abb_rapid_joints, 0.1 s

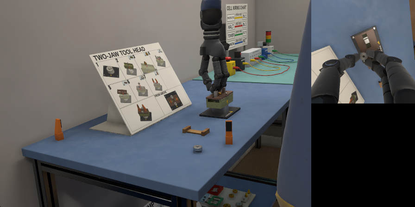R joints 117 37 -121 99 -73 18 -30, 803 -262 963, 0 0 -100, -100 2 0, 13, tips 0 -20 176, 15 17 177, -15 14 178. Torso joints 632. Camera -172 577 1233, 83 -50 -25, -53 -85 -7
MoveAbsJ [116.7,37.2,-121.2,98.6,-72.8,18.3,-30.5], vmax, fine, tool0;
g_MoveTo 13.3;
Set_thumb [0.0,-20.1,176.3];
Set_index [15.2,16.9,177.5];
Set_middle [-15.2,14.5,177.7];
Set_torso [631.5];

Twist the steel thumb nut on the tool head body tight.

MoveAbsJ [115.9,37.8,-119.9,98.4,-73.8,17.8,-11.7], vmax, fine, tool0;
g_MoveTo 0.0;
Set_thumb [0.0,-15.3,174.7];
Set_index [15.2,15.3,177.0];
Set_middle [-15.2,11.8,176.8];
Set_torso [630.6];
